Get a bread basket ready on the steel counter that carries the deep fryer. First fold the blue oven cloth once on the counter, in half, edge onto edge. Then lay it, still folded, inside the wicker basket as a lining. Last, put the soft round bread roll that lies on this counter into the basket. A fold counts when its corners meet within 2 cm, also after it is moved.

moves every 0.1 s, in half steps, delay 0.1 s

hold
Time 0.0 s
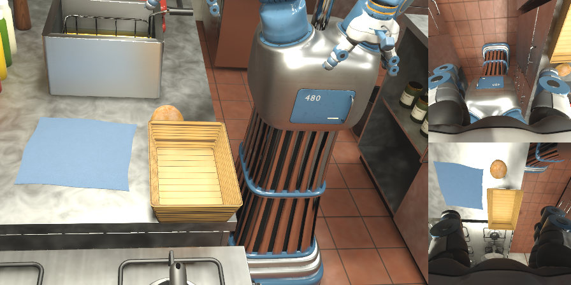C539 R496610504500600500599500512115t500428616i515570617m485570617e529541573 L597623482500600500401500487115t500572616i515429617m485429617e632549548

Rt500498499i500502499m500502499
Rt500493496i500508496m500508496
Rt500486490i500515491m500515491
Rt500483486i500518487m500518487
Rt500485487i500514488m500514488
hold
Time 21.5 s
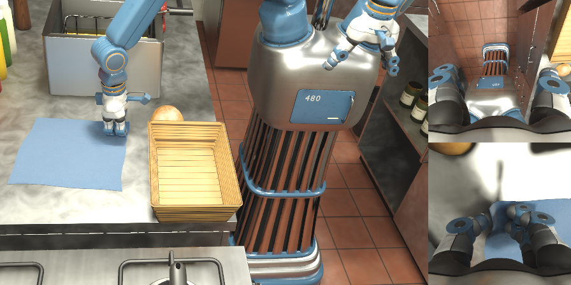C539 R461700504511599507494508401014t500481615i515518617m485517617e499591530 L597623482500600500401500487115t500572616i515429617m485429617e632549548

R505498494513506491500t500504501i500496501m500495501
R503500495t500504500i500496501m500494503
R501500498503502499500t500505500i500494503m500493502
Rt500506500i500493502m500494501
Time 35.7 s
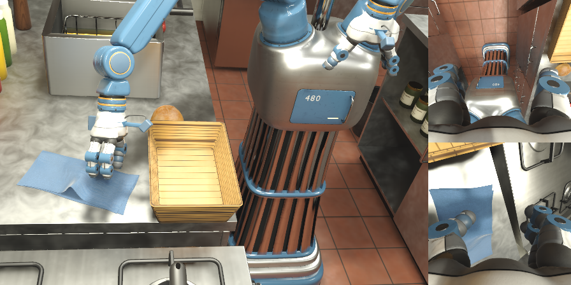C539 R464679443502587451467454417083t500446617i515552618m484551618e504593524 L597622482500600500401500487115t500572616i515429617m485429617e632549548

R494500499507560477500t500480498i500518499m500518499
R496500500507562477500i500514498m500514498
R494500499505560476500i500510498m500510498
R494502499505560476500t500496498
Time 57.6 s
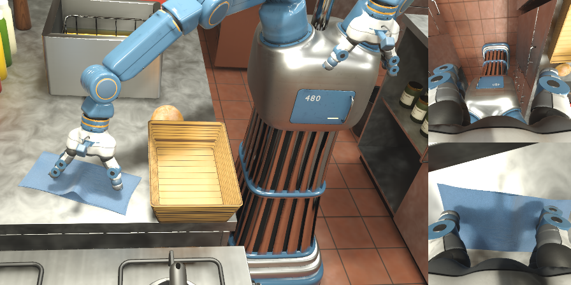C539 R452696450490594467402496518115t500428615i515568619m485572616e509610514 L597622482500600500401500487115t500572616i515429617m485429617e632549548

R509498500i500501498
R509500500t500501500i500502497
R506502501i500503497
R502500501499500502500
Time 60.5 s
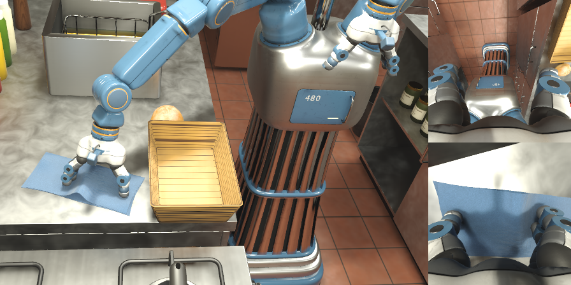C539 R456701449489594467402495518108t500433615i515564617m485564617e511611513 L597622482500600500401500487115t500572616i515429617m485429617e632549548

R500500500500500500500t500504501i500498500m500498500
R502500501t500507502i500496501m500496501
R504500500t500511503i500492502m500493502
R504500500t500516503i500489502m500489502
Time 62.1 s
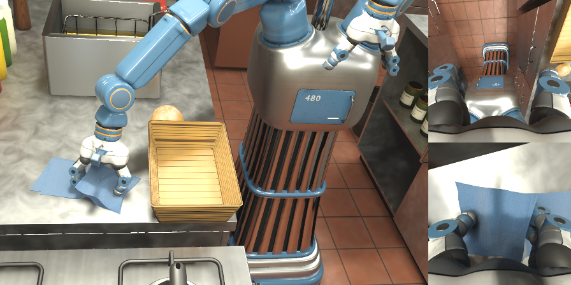C539 R458700449489594468402495518066t500455616i515543617m485545617e512609512 L597622482500600500401500487115t500572616i515429617m485429617e632549548

Ri500499500
hold
R495502502t500498501i500503501m500502501
R492502503t500491501i500510501m500509501
R489504504499500502500t500485500i500516500m500515501
R489504504t500484499i500515499m500514500
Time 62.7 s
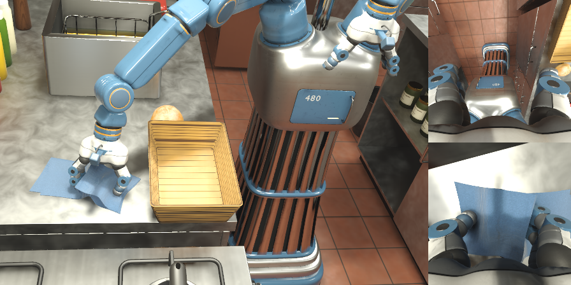C539 R457700449489594467402495518074t500451617i515547618m485548618e511610513 L597622482500600500401500487115t500572616i515429617m485429617e632549548

R490504502t500486498
R491504500t500492498i500503499m500503499
R493502501t500492499i500503500m500503500
R493502501t500494499i500503500m500502500
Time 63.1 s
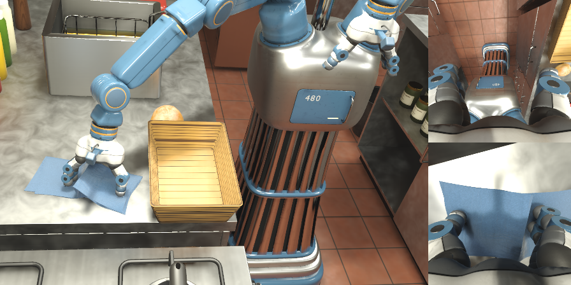C539 R455701450489594467402494518099t500437615i515558617m485559618e510611513 L597622482500600500401500487115t500572616i515429617m485429617e632549548

R490502502t500492499i500506500m500506500
R490502502t500496500i500503500m500503500
R490502502499500502500t500493499i500507500m500507500
R493502501t500497500i500503500m500503500
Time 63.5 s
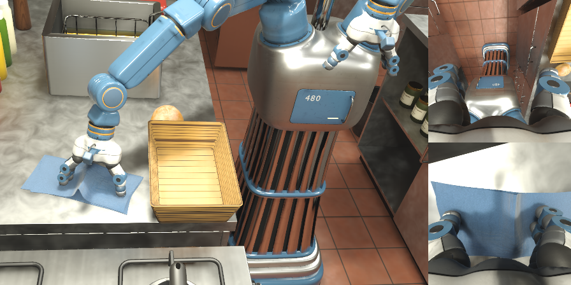C539 R453701450489594467402494518111t500429614i515563617m485563618e509613514 L597622482500600500401500487115t500572616i515429617m485429617e632549548

R491502500t500494498i500508500m499508499
R491504500t500498499i500503500m500504499
R491506500498500499500t500494496i500507497m500508497
R491506500t500497498i500503498m500504498
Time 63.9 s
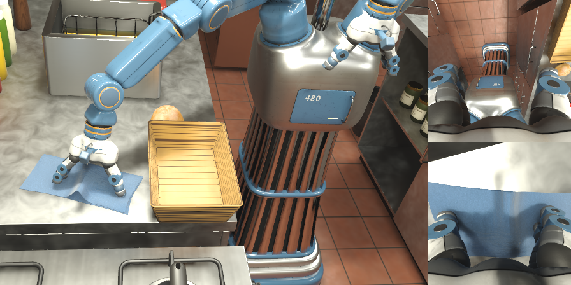C539 R452701450488594467402494518115t500423613i515570618m485570617e508615515 L597622482500600500401500487115t500572616i515429617m485429617e632549548

R491508500t500493495i500509495m499510495
R489508499t500498498i500503498m499506497
R489508499t500494495i500507496m499510494
R491508500498500499500t500494495i500506496m499510493
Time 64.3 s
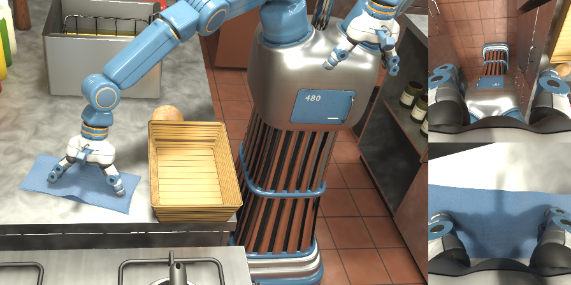C539 R450702450489593466402495518115t500418609i515576614m485577614e507618516 L597622482500600500401500487115t500572616i515429617m485429617e632549548

R493506501t500495495m499509492
Rm499507494
Rt500497497i499500500
Rt500503503i500496502m500497502
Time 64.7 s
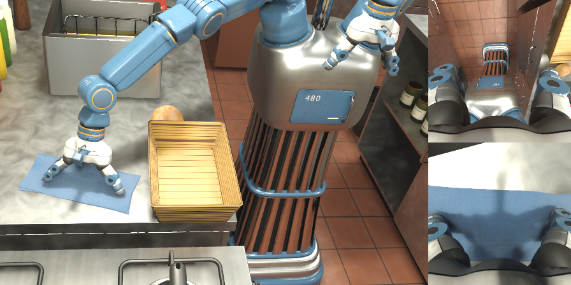C539 R449703450489593466402496518115t500413604i515581611m485586607e506620516 L597622482500600500401500487115t500572616i515429617m485429617e632549548

Rt500507507i500492505m500492506
Rt500502503i500502499m500496503
Ri500499501m500499501
Rt500505504i500495503m500496503
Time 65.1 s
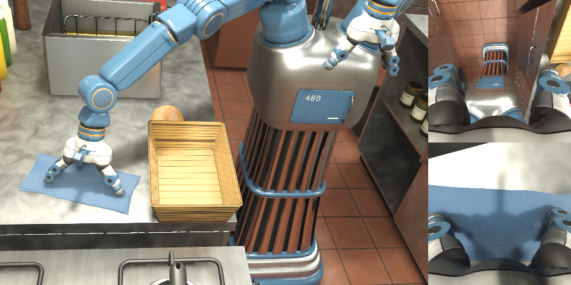C539 R449703450489593465402496518115t500415607i515578613m484582610e506619516 L597622482500600500401500487115t500572616i515429617m485429617e632549548

Rt500507505i500491504m500494504
Rt500506504i500494503m500495503
hold
Rt500504503i500498502m500496503
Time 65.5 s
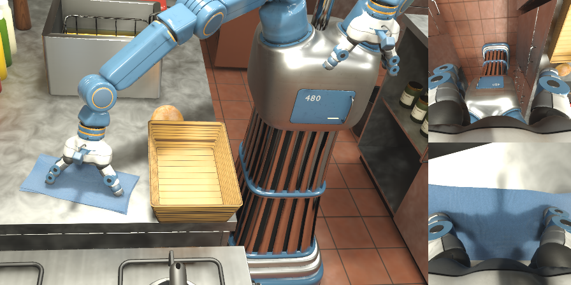C539 R449702450489593465402496518115t500418609i515572616m485580611e506619516 L597622482500600500401500487115t500572616i515429617m485429617e632549548

hold
Rt500503502i500499501m500497502
R500504500
R500496500t500502501
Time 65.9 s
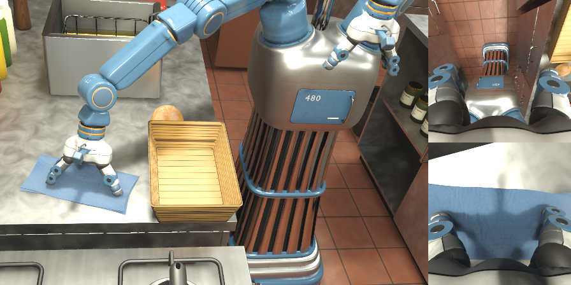C539 R449702450489593465402496518115t500419610i515571617m485579612e506619516 L597622482500600500401500487115t500572616i515429617m485429617e632549548

R502486501i500501499m500498501
R507480499501500503500i500503499
R514478498t500503502i500504498m500497502
R516480499502498501500t500501501i500501499m500499500
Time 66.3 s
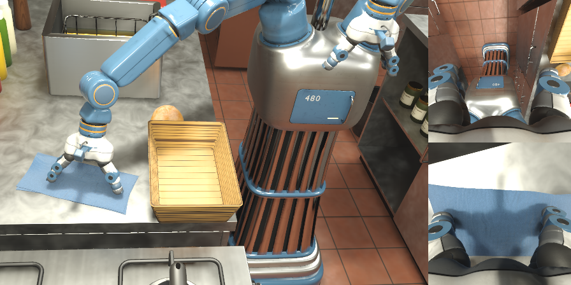C539 R450699450488593466402495518115t500421611i515573616m485577613e508613515 L597622482500600500401500487115t500572616i515429617m485429617e632549548

R517484497502496501500t500505503i500492503m500496502
R518488495503496499500t500504503i500497501m500496503
R519492493504496500500t500505503i500496501m500493503
R520494494504496500500i500498500m500497502
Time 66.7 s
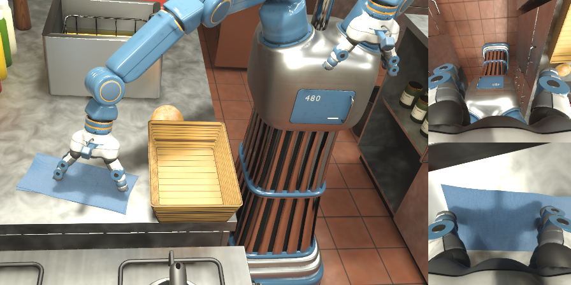C539 R454696449489594468401494515115t500425614i515569618m485573616e510610514 L597622482500600500401500487115t500572616i515429617m485429617e632549548

R522498495504496500500t500505503i500495500m500493502
R523498493504494500500t500509502m500493501
R524500491503494499500t500507501i500496499
R521502492503494499500i500496499m500495500
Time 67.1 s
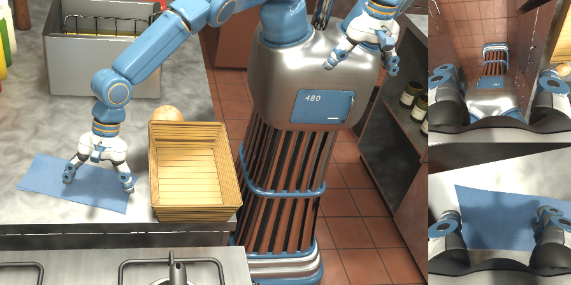C539 R459696447491595470401494511110t500432617i515564618m485565618e513609512 L597622482500600500401500487115t500572616i515429617m485429617e632549548

R521502492504494500500t500506500i500496500m500493500
R520502494504496500500t500504500i500495500m500496500
R520504494502496501500t500507500i500495500m500493500
R520504496502496501500t500510500i500495500m500496500
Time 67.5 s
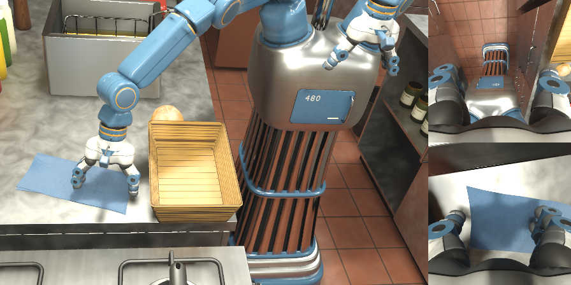C539 R464697445492596472400494507099t500438616i515559617m485560618e515609510 L597622482500600500401500487115t500572616i515429617m485429617e632549548

R518504495t500511500i500493500m500493500
R514504498502500501500t500509500i500495500m500491500
R512504499t500504500i500495500m500496500
Rt500503500i500495500m500496500
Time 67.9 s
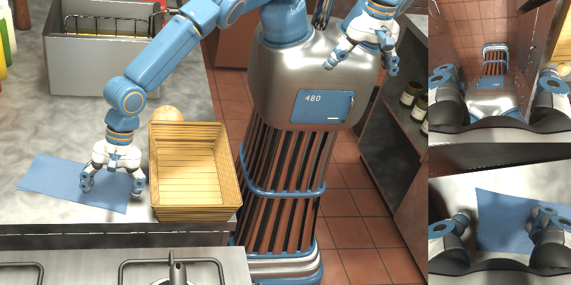C539 R467698445492596473400493507082t500448616i515553617m485552618e517608509 L597622482500600500401500487115t500572616i515429617m485429617e632549548

Ri500498500m500499500
Rt500510499i500492500m500492500
Rt500501500i500498500m500499500
R499500502t500508499i500492500m500493500
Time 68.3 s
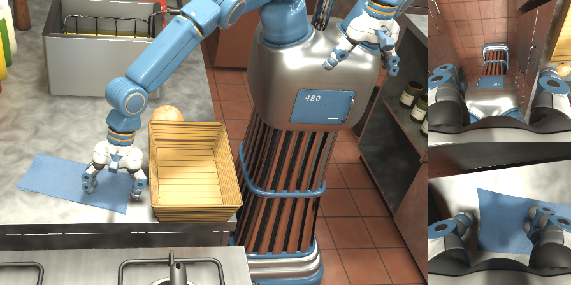C539 R467698445492596473400493506072t500453616i515548617m485548618e517608509 L597622482500600500401500487115t500572616i515429617m485429617e632549548

R496506503t500497500i500501500m500501500
R494510504i500501500
R495512502501500503500m500502500
R498510499
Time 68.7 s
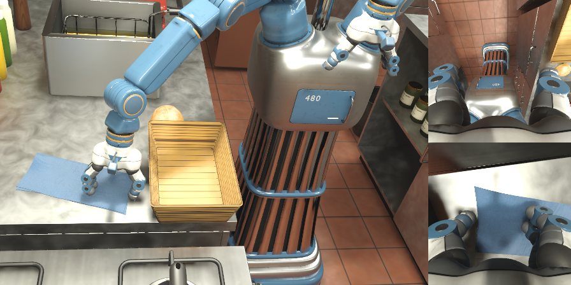C539 R466700445491596474401492506074t500451616i515548617m485548618e517610509 L597622482500600500401500487115t500572616i515429617m485429617e632549548

R500508500
R499510502t500499500
hold
Rt500501500i500498500m500497500
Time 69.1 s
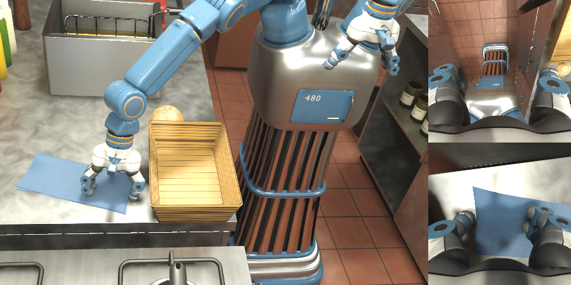C539 R466700445491596473400492506075t500451616i515548617m485548618e517611509 L597622482500600500401500487115t500572616i515429617m485429617e632549548

R499510502t500503500m500498500
R496510503502498501500t500507500i500495500m500496500
R494508504501498503500t500511499i500492499m500493499
R491508505t500511499i500492499m500493499
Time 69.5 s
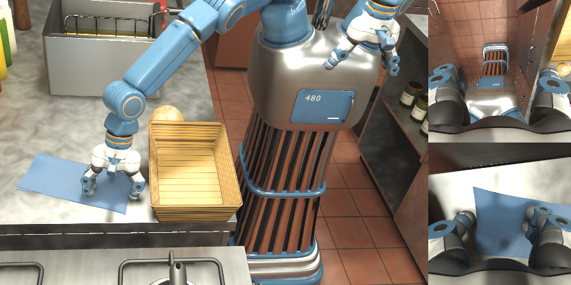C539 R466700445492596473400493506069t500453616i515545617m485545618e516611510 L597622482500600500401500487115t500572616i515429617m485429617e632549548

R492508503t500514498i500490499m500490499
R492508503500498504500i500492499m500492499
Rt500511498i500491499m500491499
R494506504t500506500i500495500m500494500
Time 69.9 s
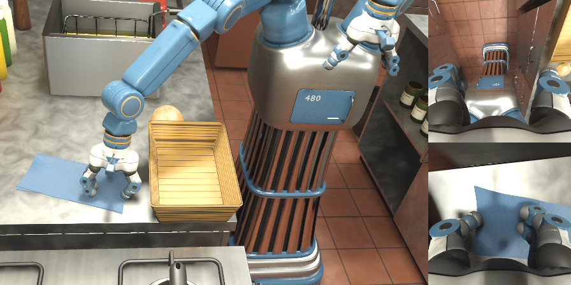C539 R465701445491596473400492505048t500465614i515535616m485536616e516612510 L597622482500600500401500487115t500572616i515429617m485429617e632549548

Rt500502501m500497500
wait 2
Ri500500501
Rt500498502m500500501
R496504503502500501500t500501501i500498500m500498500
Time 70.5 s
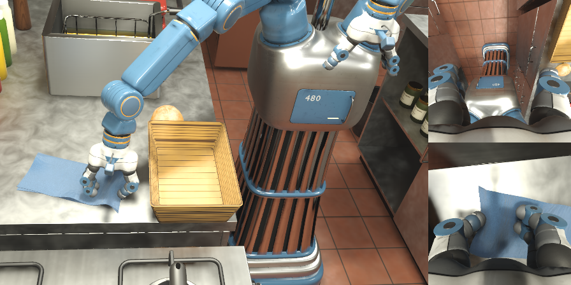C539 R464701445490596473401491505043t500468614i515533617m485534617e516612510 L597622482500600500401500487115t500572616i515429617m485429617e632549548

R494504504502502501500t500505499i500494499m500494499
R493504506504504502500t500509497i500492498m500491498
R490502507504504500500t500509497i500492498
R494498504505506503500t500507498i500493498m499493498
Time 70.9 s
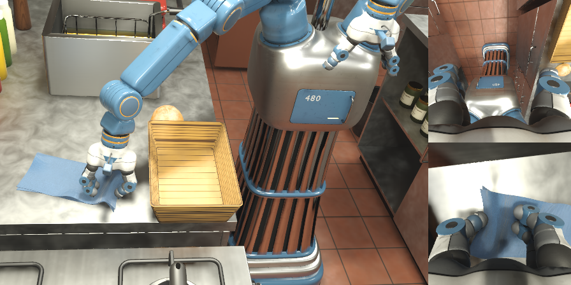C539 R463701446490596475401491506030t500474613i515527616m485528616e515613510 L597623482500600500401500487115t500572616i515429617m485429617e632549548

R496494503506508505500t500505499m499494499
R502494501507510503500t500503500
R504496500506510501500t500503500i500497500m500496500
R506498501506508501500t500498504i500501503m500501503
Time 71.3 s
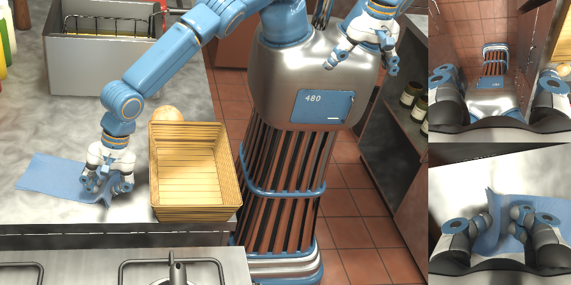C539 R463700446486597481401488513021t500479612i515522615m485523615e518614508 L597622482500600500401500487115t500572616i515429617m485429617e632549548

R506498501506508501500t500498504i500501503m500500503
Rt500499503i500499502m500499502
Rt500502502i500497501m500496501
Rt500504500i500495500m500495500
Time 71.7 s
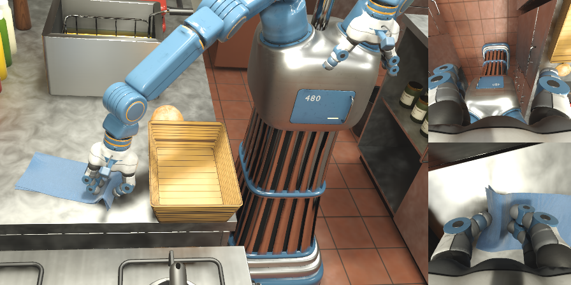C539 R464700446485598484402488516022t500478616i515522617m485522618e519615508 L597622482500600500401500487115t500572616i515429617m485429617e632549548

Rt500505500i500495500m500494500
Rt500506500i500495500m500494500
R502498501502502501500t500505500i500495500m500494500
R504498500505506504500t500505500i500495500m500493501
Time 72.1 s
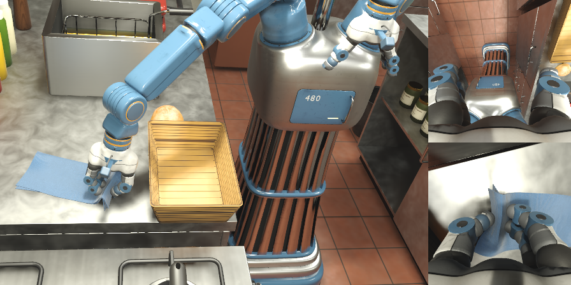C539 R464700446485598485402487516012t500483616i515518618m485517618e519615508 L597622482500600500401500487115t500572616i515429617m485429617e632549548

R504500500505506504500t500506500i500493502m500492502
Rt500506499i500493502m500491500
Rt500507499i500492501
Rt500502499i500492499m500493498
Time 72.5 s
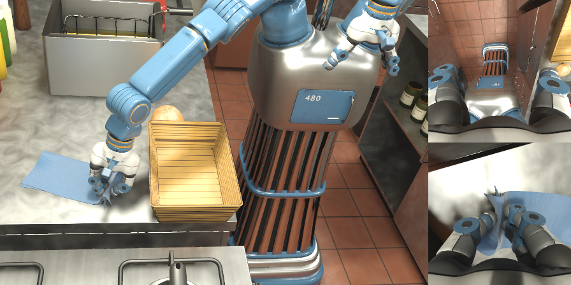C539 R464699446482598487403485519005t500485618i515514621m485513621e520616507 L597622482500600500401500487115t500572616i515429617m485429617e632549548

Rt500505498i500494498m500496499
Rt500510495i500492497m500492497
Rt500514492i500489495m500489495
Rt500516490i500487494m500487494
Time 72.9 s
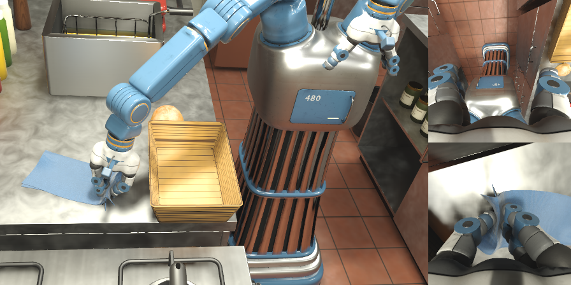C539 R464699446482598487403485519004t500485618i515511621m485511621e520615507 L597622482500600500401500487115t500572616i515429617m485429617e632549548

R502504501500500500500
hold
hold
hold
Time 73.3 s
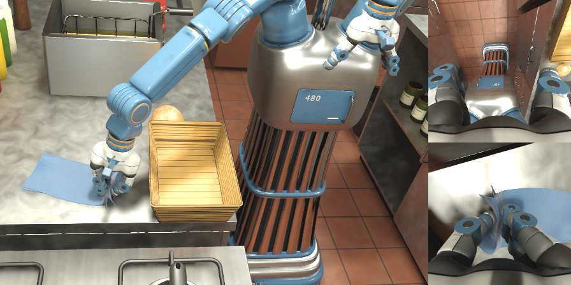C539 R464699446482598487403485519002t500485618i515510620m486510621e521615507 L597622482500600500401500487115t500572616i515429617m485429617e632549548

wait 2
R497488501503500495500
R495470502504500491500
R492456503505498489500
R489446504505496489500
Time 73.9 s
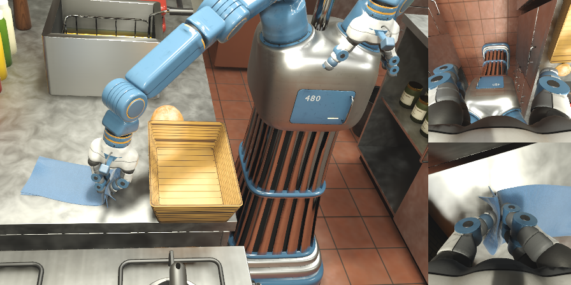C539 R463694446487599490402489518002t500485618i515510620m485510621e518615508 L597623482500600500401500487115t500572616i515429617m485429617e632549548

R487436505506496487500
R489440508507496490500
R496466509505498494500e474536519
R500488504
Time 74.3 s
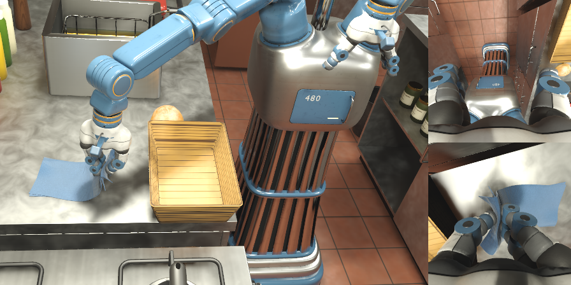C539 R461682448494600493401495515002t500485618i515510620m485510621e511621513 L597622482500600500401500487115t500572616i515429617m485429617e632549548

hold
hold
hold
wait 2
R502480505500496500500
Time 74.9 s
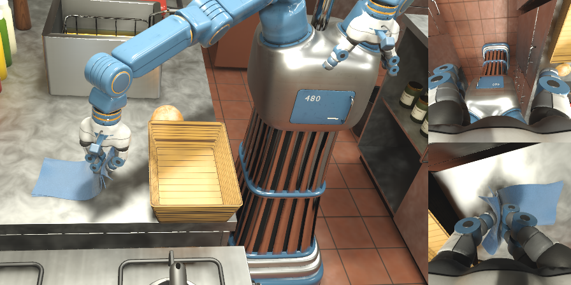C539 R461682448495600494401496515002t500485618i515510620m485510621e511623513 L597622482500600500401500487115t500572616i515429617m485429617e632549548

R506458511500490500500
R512436517502486501500
R512428521503484499500
R512424521503482499500
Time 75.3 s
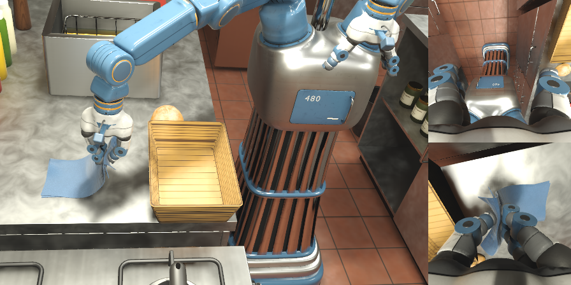C539 R463672450495600494400496507002t500485618i515510620m485510621e516602511 L597622482500600500401500487115t500572616i515429617m485429617e632549548

R511426518503482499500
R513426515503482499500
R514426513502480501500
R514432509501476503500
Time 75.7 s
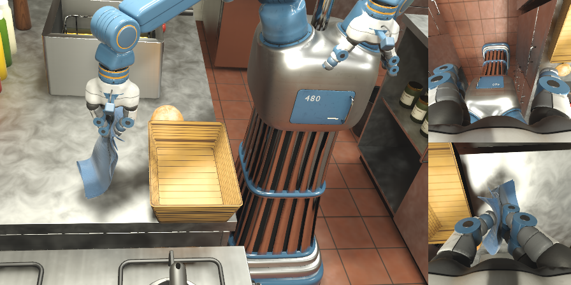C539 R466656454496600495400496493002t500485618i514510620m485510621e519588514 L597623482500600500401500487115t500572616i515429617m485429617e632549548

R515438507502472505500
R514438502501468507500
R516432499501464507500
R519432498501464507500
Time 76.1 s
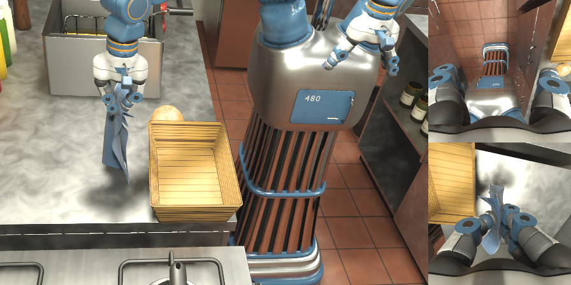C539 R469642455493600494405492471002t500485618i514510620m484510621e523579517 L597623482500600500401500487115t500572616i515429617m485429617e632549548

R520436494499464506500
R523444489499464506500
R527452484499464506500
R536462475497466507500
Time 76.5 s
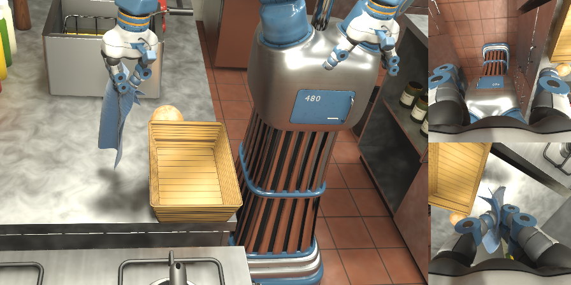C539 R473629453490599492417487446002t500486618i513510620m483510621e526573519 L597622482500600500401500487115t500572616i515429617m485429617e632549548

R544472467492466507500e530476503
R550482459489466506500e530478501
R555492453489466506500
R557500449489466506500
